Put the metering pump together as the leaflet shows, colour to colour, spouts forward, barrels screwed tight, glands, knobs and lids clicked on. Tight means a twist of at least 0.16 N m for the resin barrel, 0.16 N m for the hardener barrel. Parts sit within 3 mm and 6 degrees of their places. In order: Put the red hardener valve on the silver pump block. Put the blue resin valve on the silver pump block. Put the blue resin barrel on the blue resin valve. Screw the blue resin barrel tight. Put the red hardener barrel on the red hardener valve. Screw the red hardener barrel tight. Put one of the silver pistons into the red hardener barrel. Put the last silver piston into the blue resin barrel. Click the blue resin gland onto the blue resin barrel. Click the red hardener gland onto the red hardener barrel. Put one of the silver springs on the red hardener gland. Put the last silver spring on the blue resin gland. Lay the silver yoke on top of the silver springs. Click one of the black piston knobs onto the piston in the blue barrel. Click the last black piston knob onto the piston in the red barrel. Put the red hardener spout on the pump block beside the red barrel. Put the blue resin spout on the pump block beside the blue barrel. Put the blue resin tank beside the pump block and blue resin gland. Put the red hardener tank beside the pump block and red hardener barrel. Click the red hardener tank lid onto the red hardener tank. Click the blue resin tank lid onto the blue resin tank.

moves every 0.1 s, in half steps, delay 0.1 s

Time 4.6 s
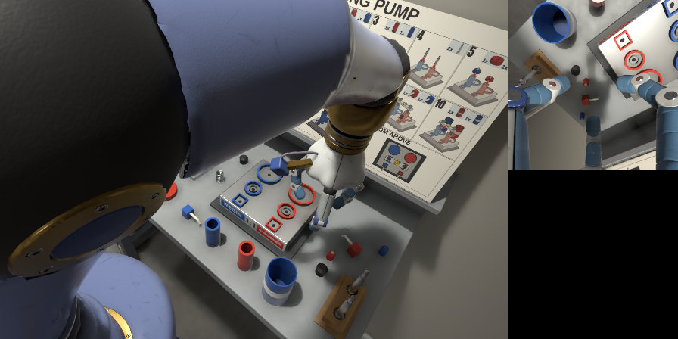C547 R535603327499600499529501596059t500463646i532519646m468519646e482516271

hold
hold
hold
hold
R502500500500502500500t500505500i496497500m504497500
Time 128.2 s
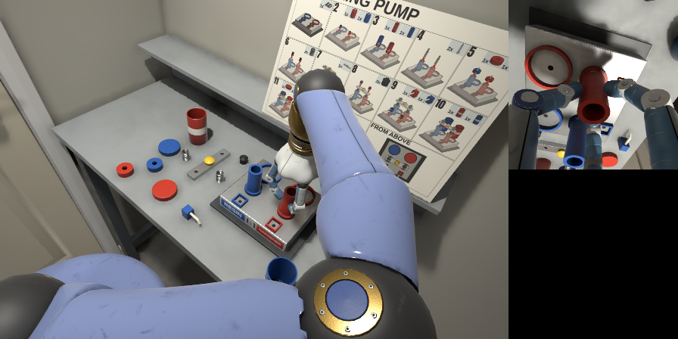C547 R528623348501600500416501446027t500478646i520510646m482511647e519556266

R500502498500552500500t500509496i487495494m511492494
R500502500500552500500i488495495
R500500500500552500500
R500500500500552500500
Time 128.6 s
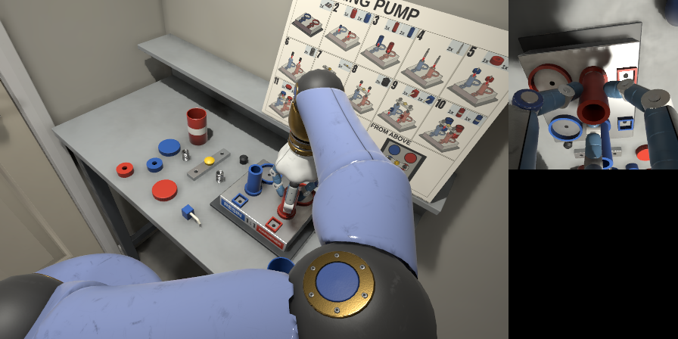C547 R528623347501600500402501482027t500479646i519510646m482510646e518552267

R500502498500552500500
R500502498500552500500
R498500500500552500500
R498500500500552500500
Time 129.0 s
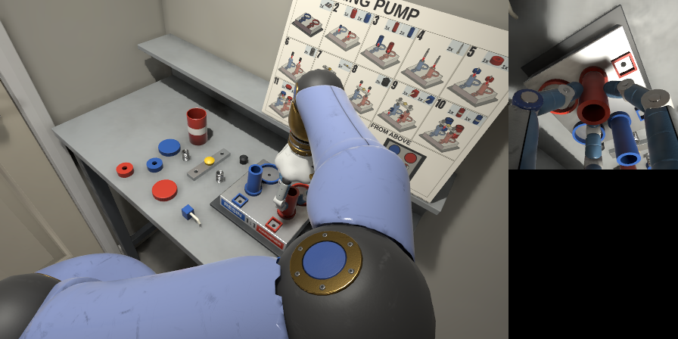C547 R528623347501600500402501521027t500479646i519510646m482510646e515548268

R498502500500552500500
R500502500500552500500
R500500500500552502500
R498500500500550502500
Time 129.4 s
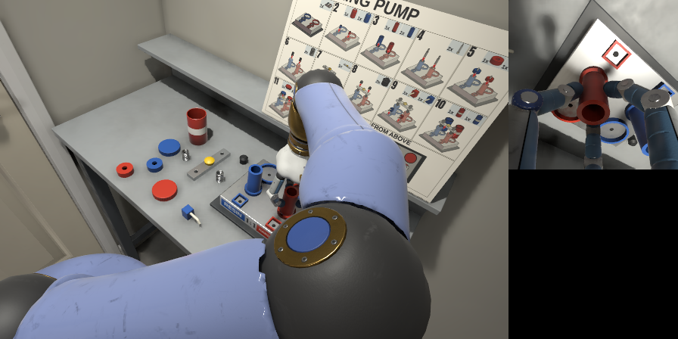C547 R528623347501600499417501556027t500479646i519510646m482510646e513544269

R498502500500552500500
R498502500500552500500
R500500500500552500500
R498500500500552500500
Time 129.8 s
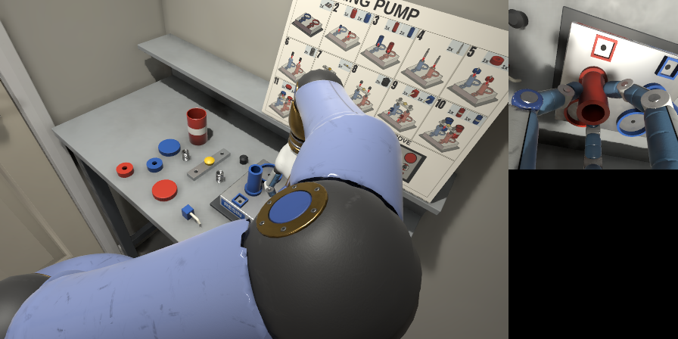C547 R528623347500600499445501584026t500479646i519510646m482510646e511540270

R498502500500552500500
R498502500500552500500
R500500500500550500500i488496495
R498500500500552500500
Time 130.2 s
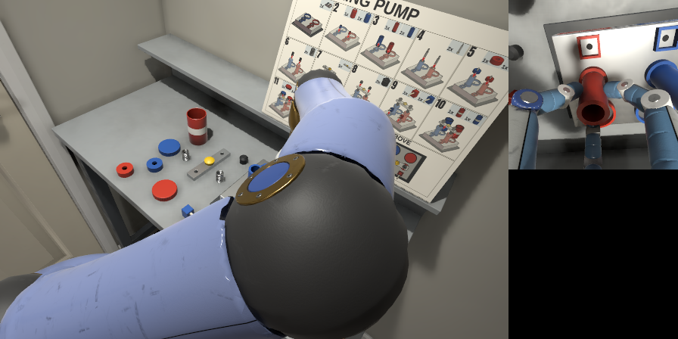C547 R528623347500600499481501598026t500479646i519510646m482510646e508537272

R498502500500552500500
R498502500500552500500
R500500500500552500500
R500500500500552500500
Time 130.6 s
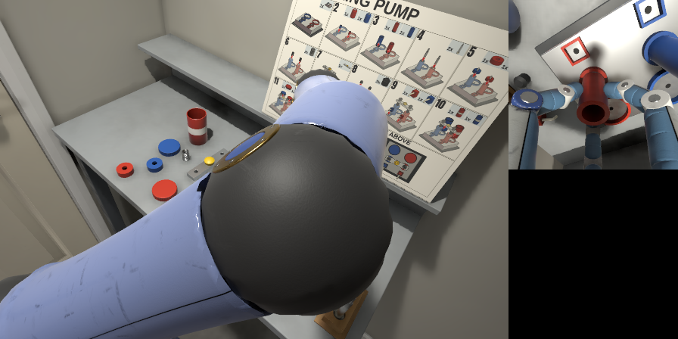C547 R528623347500600499520501598027t500479646i518511646m482510646e505534274

R500500500500550500500
R498502500502552500500
R500502500500552500500
R500500500500552500500
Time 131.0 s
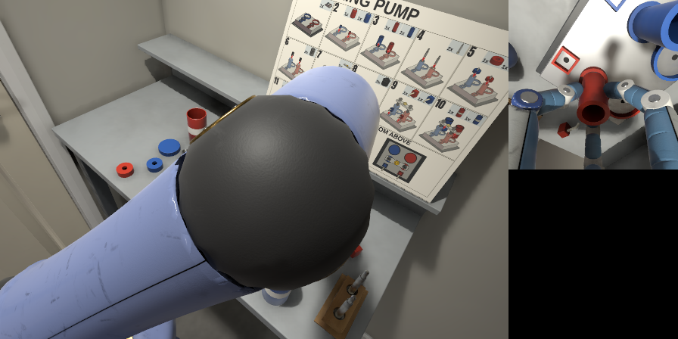C547 R528623347500600500556501583026t500479646i518511646m482510646e502531276

R500500502500552500500
R500502500500552500500
R500502500500550500500
R500500500500550500500
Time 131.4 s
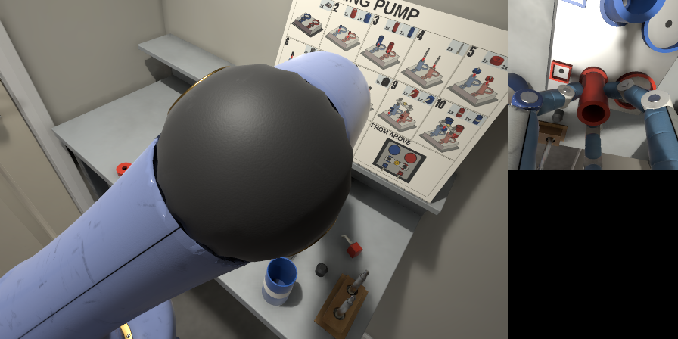C547 R528623347499600499583501556026t500479646i518511646m482510646e500528278

R500500500500552500500
R500502502500552500500
R500502500500552498500
R500500500500552498500
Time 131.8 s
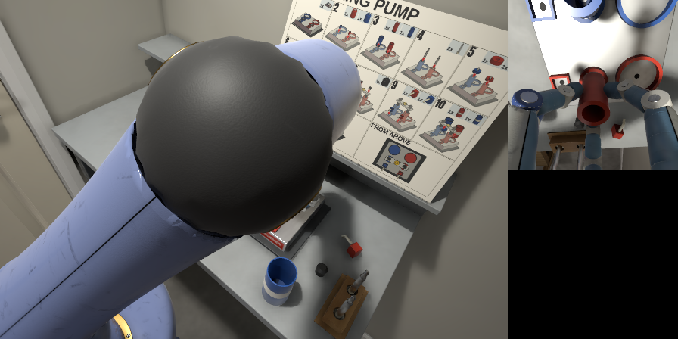C547 R528623347499600499598501520026t500479646i518511646m482510646e497526280

R500500500500552500500
R500502500500552500500i490494496m511491495
R500502500500552500500
R500502500502552500500
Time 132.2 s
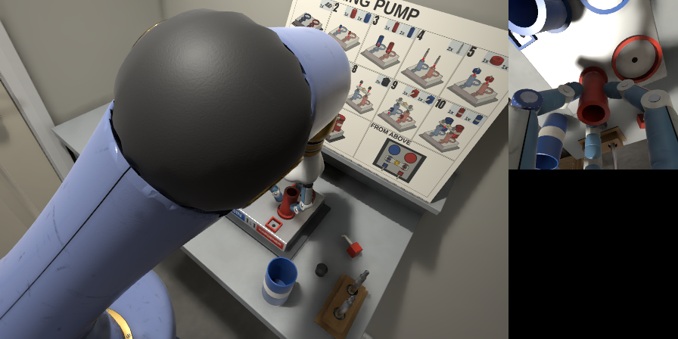C547 R528623347500600500598500481026t500479646i519511646m482510646e495524283

R500502500500550500500
R500500502500552500500
R500502502500552500500
R500502500500552500500
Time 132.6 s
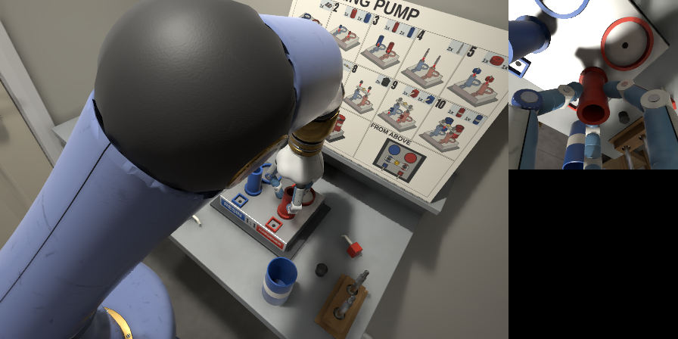C547 R528623347499600500584501445026t500479646i519511646m482510647e492523285

R500500500500552500500
R500502500500552500500
R500502500500552498500
R500500500500552500500
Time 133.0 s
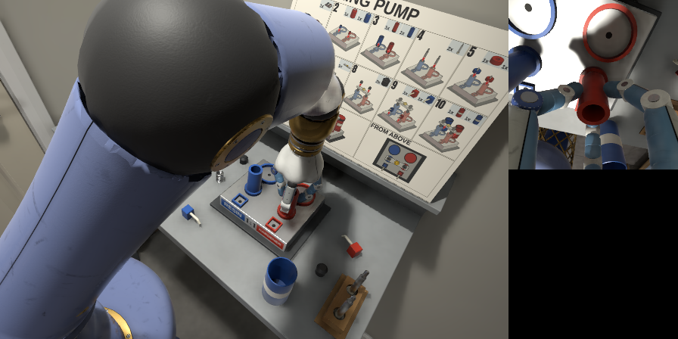C547 R528624347500600500557500418026t500479646i519510646m482510646e491522286

R500502500500552500500
R500502500500550500500i489495495m511492494
R500500500500538500500
hold
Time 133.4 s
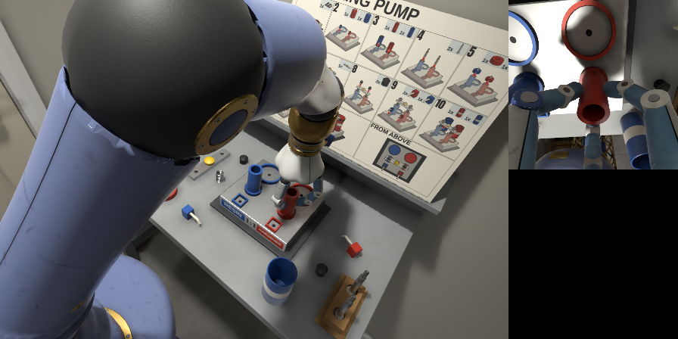C547 R528623347500600500523500403026t500479646i519510646m482510646e489521288

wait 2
Rt500504499i495498498m505496498
R500500502t500499500i500500501m500500501
R500498502500492500500i501500500m499500500e510506489
R500496502500482500500t500498500i501501500m499501500e517510480
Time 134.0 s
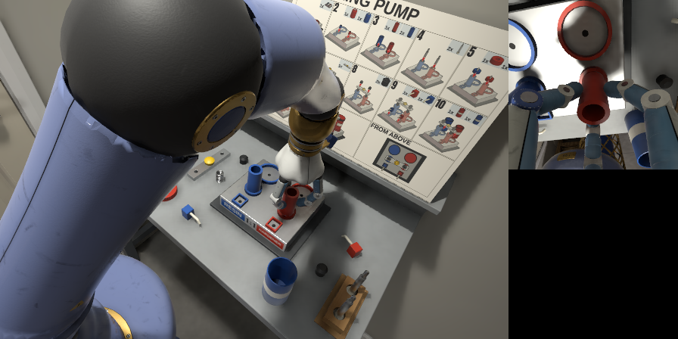C547 R528623347500600500519500402028t500478646i520511646m481511647e488521288

R500498500500474500500t500498500i502501499m498501499e519512478
R500500500500468500500t500497500i503501499m498502499e523514477
R500500500500450500500t500495500i505503500m494504499e528518474
R500498500500428500500t500495500m495503500
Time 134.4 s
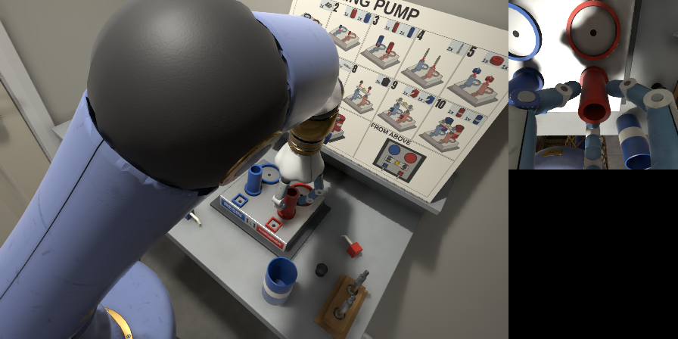C547 R528623347500600500536500407033t500476646i522512646m479512647e492523284

R500500500500410500500
R500500500500398500500
R500500500500394500500
R500500500500392502500
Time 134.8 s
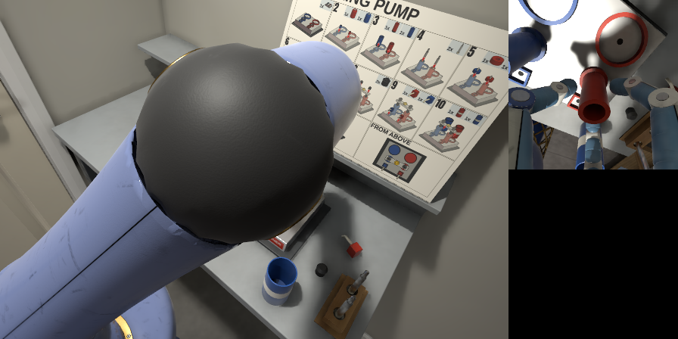C547 R528623347500600500584500446043t500471646i526515646m475514646e498527279

R500500500500392502500
R502500500500392500500
R500500500500390500500e522524485
R500500500500390500500
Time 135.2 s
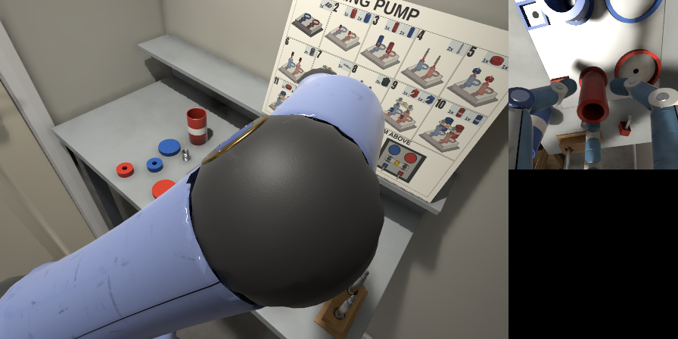C547 R528623347500600500597500524043t500471646i526515646m474515646e505533274

R500500500500392500500
R500502500498392500500
R500502500498392500500
R500500502500392500500
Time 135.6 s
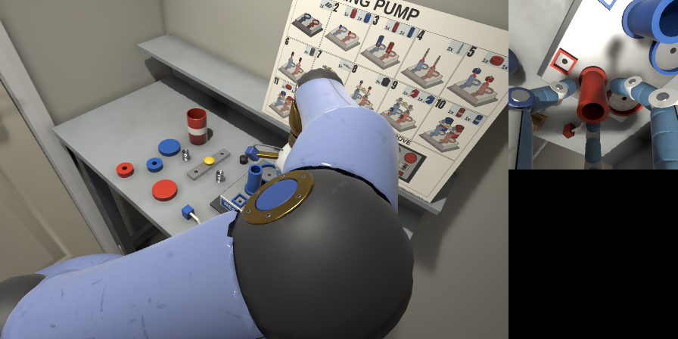C547 R528623347500600499549500587043t500471646i526515646m474515646e510540271

R500500500500392500500
R498500500500392500500
R498500500498392500500
R500500500498392500500
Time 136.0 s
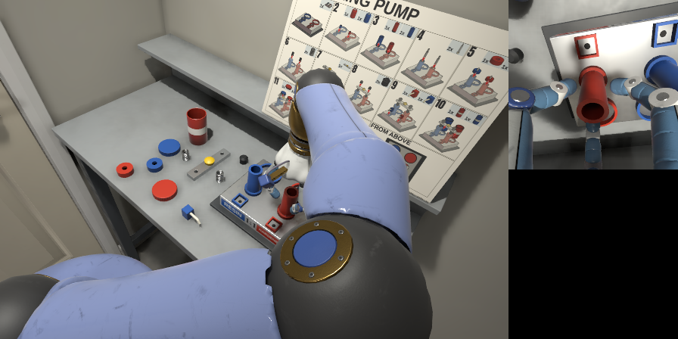C547 R528623347500600500471500596043t500471646i526515646m474515646e515547268

R500500502500390500500
R500500500500390500500
R500500500500392500500e519536497
R500500500498392500500
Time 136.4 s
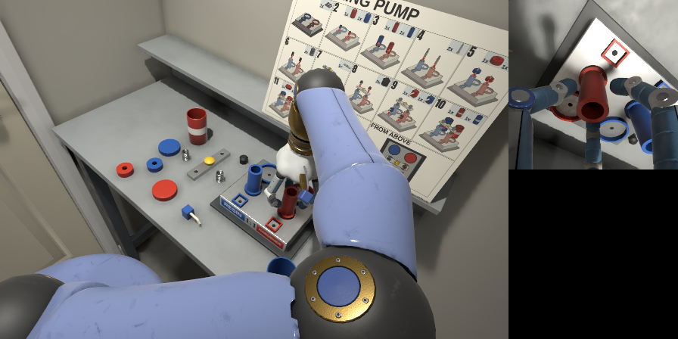C547 R528623347501600500411501545043t500471646i526515646m474515646e518554267

R500500500498390500500
R498500500500390500500e504510499
R500500500500392500500
R500500500500394500500e504510501
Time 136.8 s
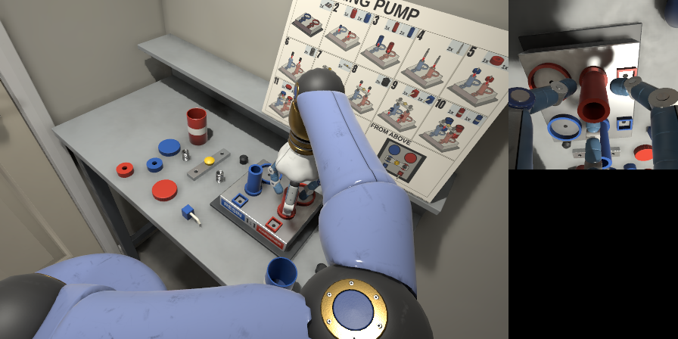C547 R528623348501600500406501466043t500471646i526515646m474515646e521559266

R500500500500402500500e498496500
R500500500500416500500
R498498500500440500500
R500500500500464500500
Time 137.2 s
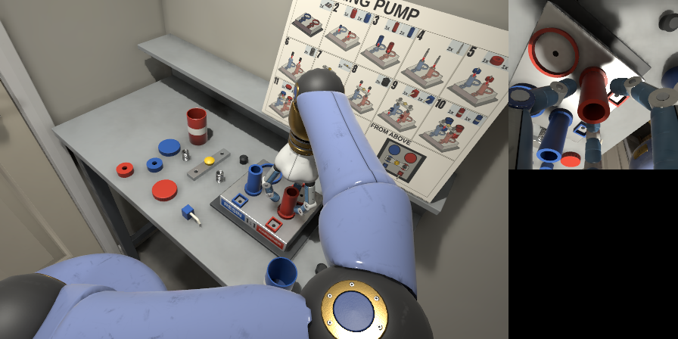C547 R528623347501600500452500412043t500471646i526515646m474515646e521560266

R500500500500484500500
hold
R500500500500500500500
hold
Rt500502500i498499500m502499500
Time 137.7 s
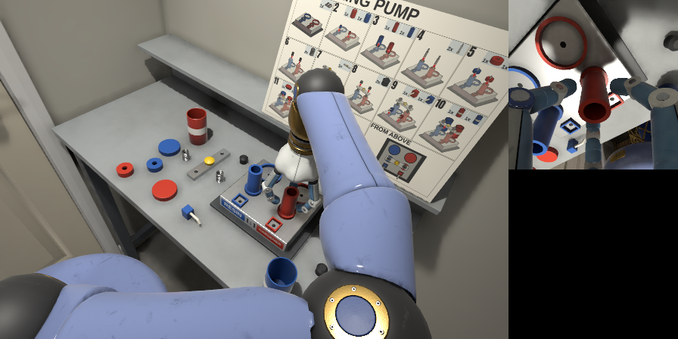C547 R528623348500600500467500405043t500471646i526515646m474515646e522561266

Rt500504500i496498500m504498500
hold
Rt500504500i496498500m504498500
Rt500504500i496498500m504498500
Ri496497500m504498500
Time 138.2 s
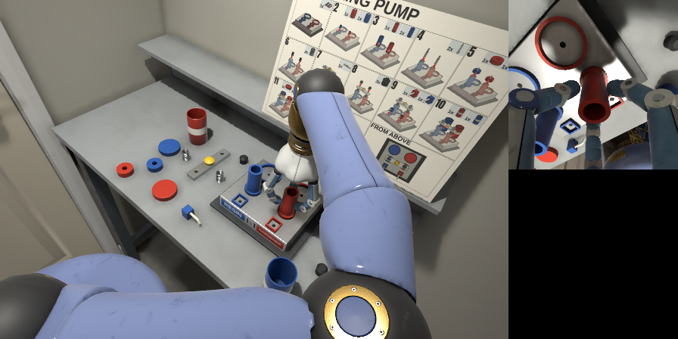C547 R528623348500600500467500406034t500475646i522513646m479512646e522561266

Rt500504500i496497500m504498500
Rt500504501i501500500m504498500
Rt500499500i498499499m501499499
Rt500503498i493496497m506497497
Rt500506496i489494495m509495495
Rt500506497i490494496
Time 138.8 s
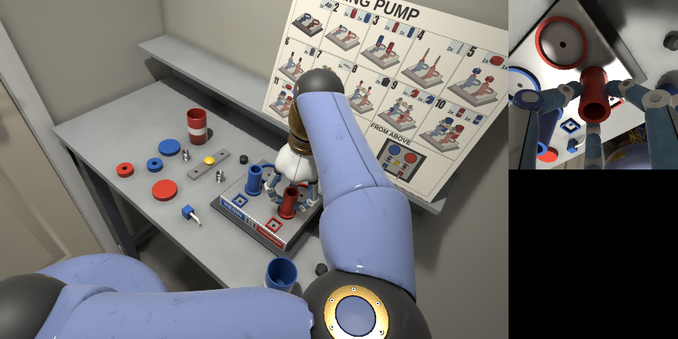C547 R528623347500600500467500406028t500478646i520511647m481511646e522561266

hold
R500498500500504500500
R500498500500522500500
R500500500500542500500
R500500500500550500500
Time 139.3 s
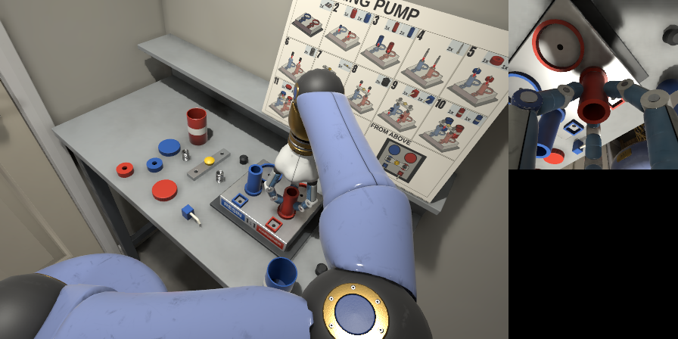C547 R528623347501600500457500410027t500479646i519510646m482511646e521560266

R500502500500552500500
R500502500500554500500
R500502500500554500500
R500502500500552500500t500506498i489496496m508494497
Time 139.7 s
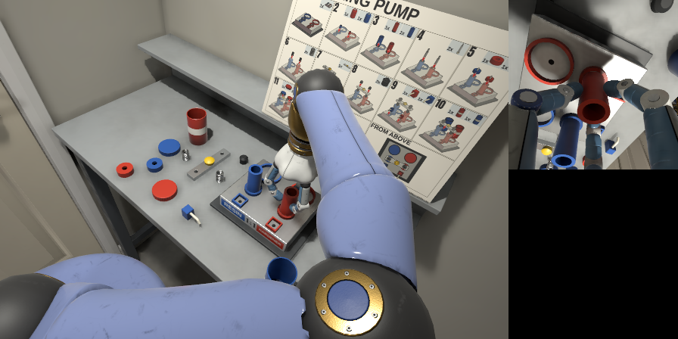C547 R528623347501600500425500433027t500479646i519510646m483511646e520557267

R500502500500552500500t500507497i488496495m508494496
R500502500502552500500t500508497i487495495m510493496
R500500500500554500500i487495494m510493495
R500500500500554500500
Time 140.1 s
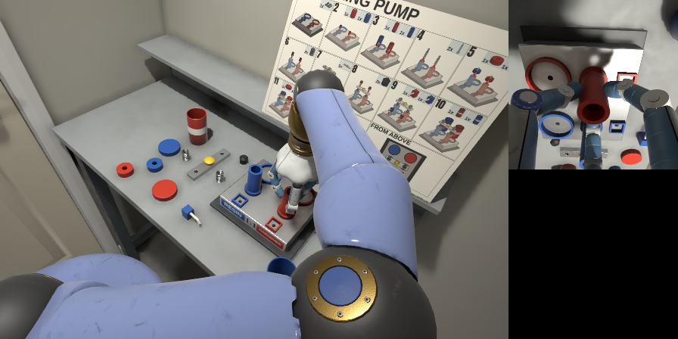C547 R528623347501600500406501467026t500479645i519510646m482510646e518553267

R500502502500552500500
R498502500500552500500t500505498i491497496m507496497
R500500500500552500500t500506498i491496497m508496497
R500502500500554500500t500507497i490496496m509495496
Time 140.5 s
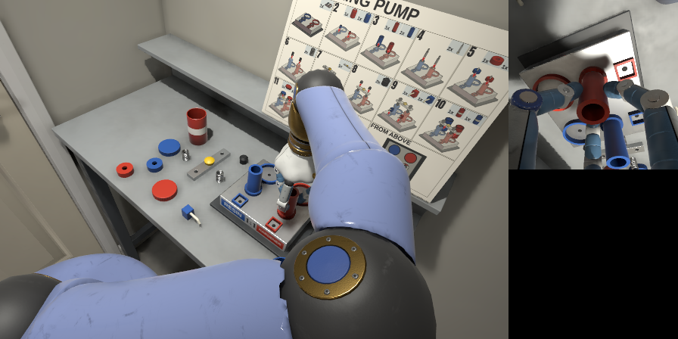C547 R528623347501600500400501506027t500478646i519510646m482510646e516549268

R500502500500554500500t500508497i488495495m510494495
R498500500500552500500t500509497m511493495
R498500500500552500500
R500502500500552500500
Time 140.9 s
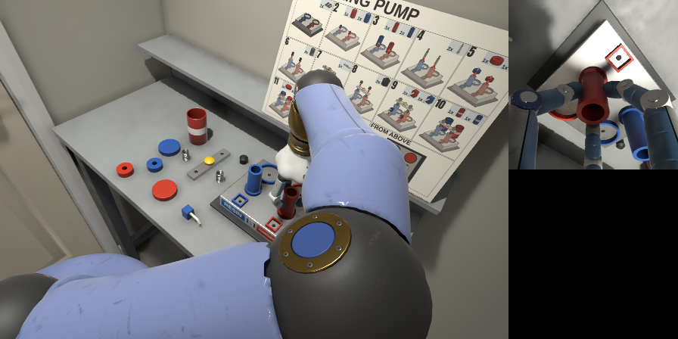C547 R528623347501600499410501544026t500478646i519510646m482510646e514545269

R500502500500552500500t500508497i489496496m510495496
R500500500500554500500t500509496i488495495m511494495
R498500500500554500500
R498502500500552500500
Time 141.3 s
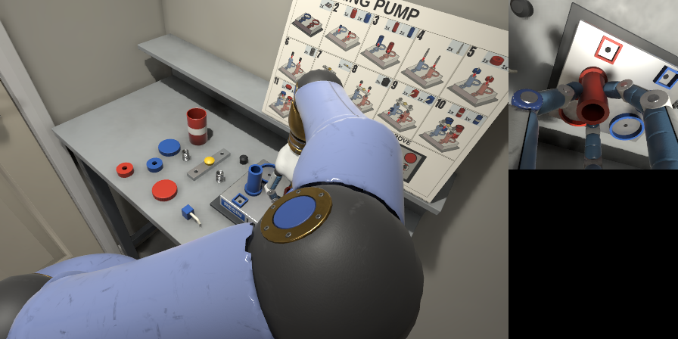C547 R528623347500600499435501576026t500479646i518510646m482510646e511541270

R498502500500552500500t500506498i492497497m507496497
R500500502500554500500i491496496m509495496
R498500502500554500500t500508497i490495496m510494496
R498502500500552500500t500509496i489494495m512494495
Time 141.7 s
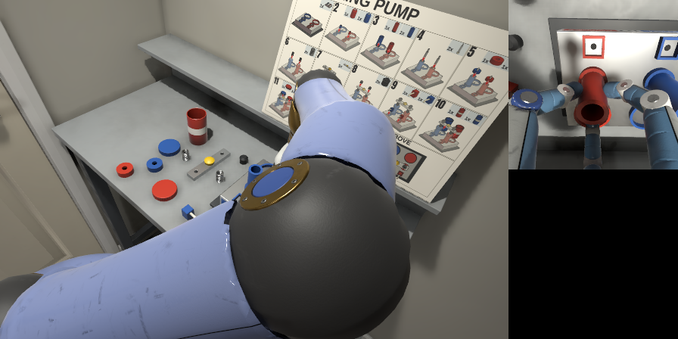C547 R528623347500600499469501595027t500478646i518510646m482510646e509538272

R498502500502552500500
R500500500500552500500
R498500500500552500500
R498502502500552500500
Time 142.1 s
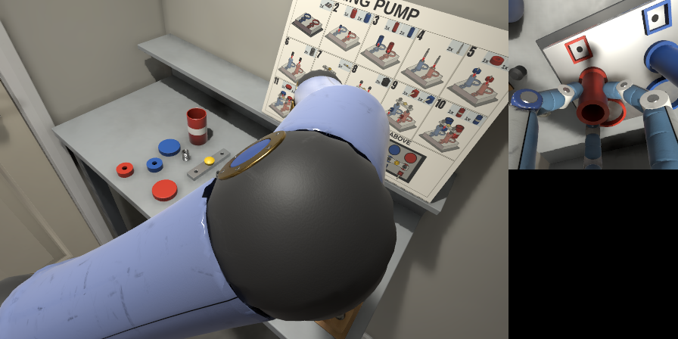C547 R528624347500600499508501600026t500479646i518510646m482510646e506534274

R498502500500552500500
R500500502500554500500
R498500502500554500500
R498502500500552500500
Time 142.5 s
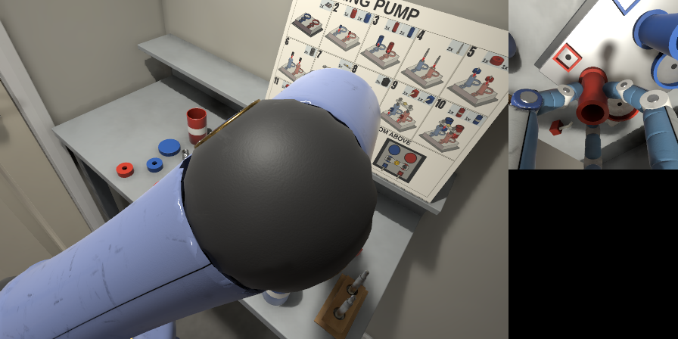C547 R528624347500600499546501589026t500479646i518510646m482510646e503531276

R498502500500552500500
R498500502500552500500
R498500502500552500500
R500502502502552500500
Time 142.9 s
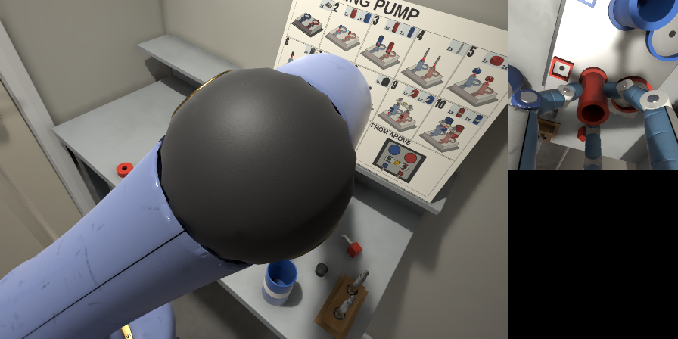C547 R528624347500600499576501565026t500479645i518510646m482510646e500529278

R500502502500554500500
R498500502500552500500
R498502502500552500500
R498502502500552500500
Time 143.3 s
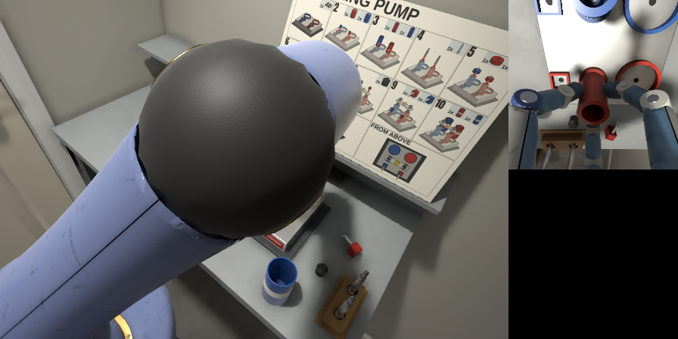C547 R528624347500600500595501530026t500479645i518510646m482510646e497526280

R500500502500554500500
R500500502500554500500
R498502502500552500500
R498502502500552500500
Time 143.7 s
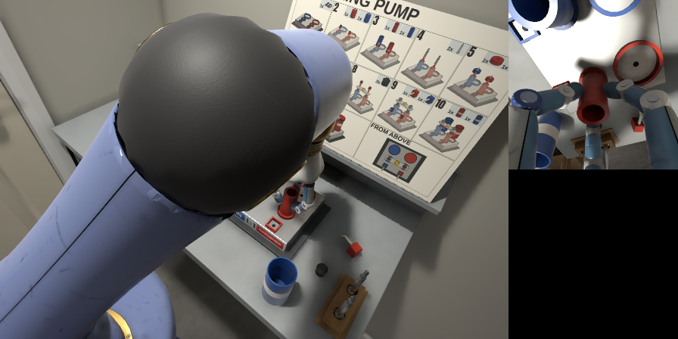C547 R528624347500600500600500490026t500479645i518511646m482511646e495525283

R500500502500552500500
R500500502500552500500m511492494
R500502500500552500500
R498502502500552498500
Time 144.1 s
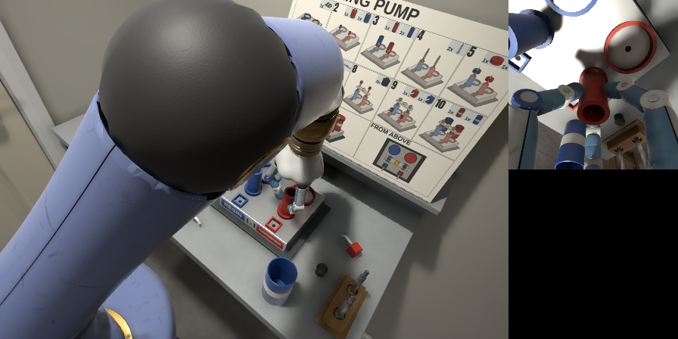C547 R528624347499600500588500453026t500479645i518511646m482511646e493523285

R498502502500554498500
R500500502502554500500
R500502502502552500500
R500502500500552500500
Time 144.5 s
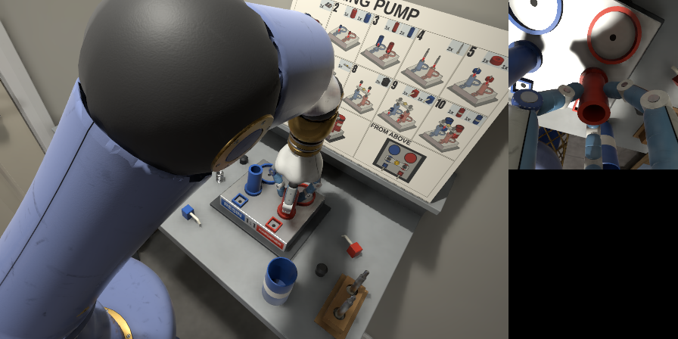C547 R528624347500600501563501422026t500479645i518511646m482511646e491522286

R498502502500552500500
R500502502500552500500
R500500500500550500500
R500500502500532500500
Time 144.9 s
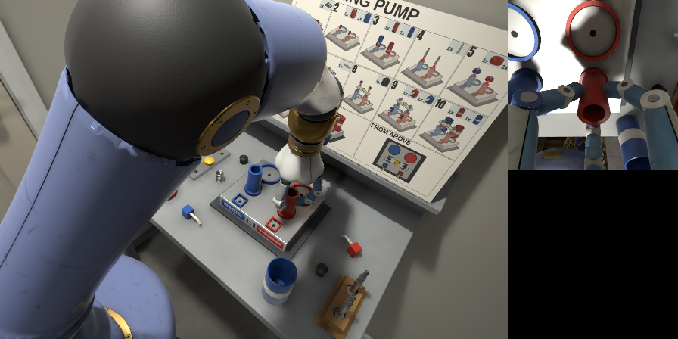C547 R528624347500600500529500404026t500479645i519511646m482511646e489521288

hold
hold
Rt500506498i491496496m508493496
R500500500500498500500t500502499i497499499m503498499
R500498500500490500500t500499500i501500500m499500500e510506487
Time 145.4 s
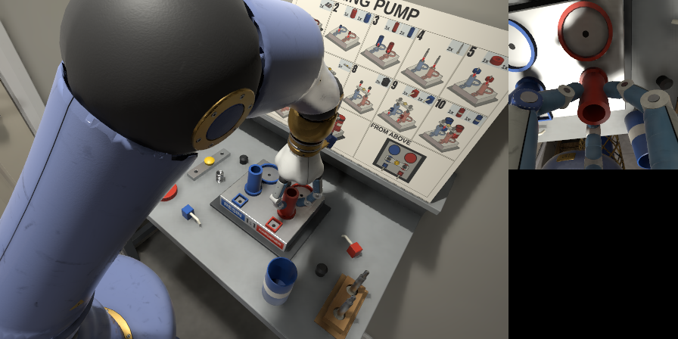C547 R528624347500600500520500402026t500479645i519511646m482511646e488521289

R500496500500480500500t500499500i501500500m499501500e519510478
R500496500500476500500t500498500i501500500m498501500e521512479
R500498500500470500500t500498500i502501500e523514477
R500500500500452502500t500494500i505503500m496503500
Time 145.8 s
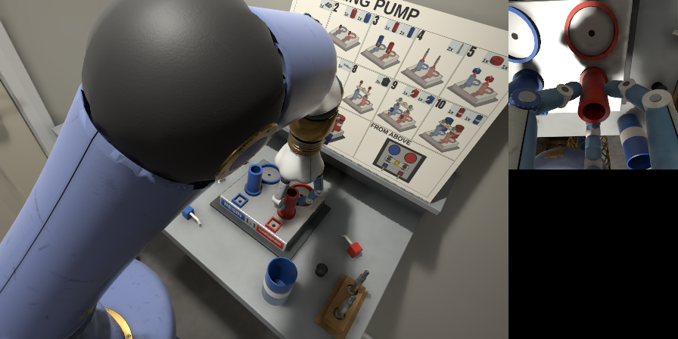C547 R528623347500600500533500406031t500477646i521512647m480512646e491522285

R500500498500430502500i505503500m495503500
R500500500500412500500t500495501i504502500
R500500500500402500500
R500500500500396500500
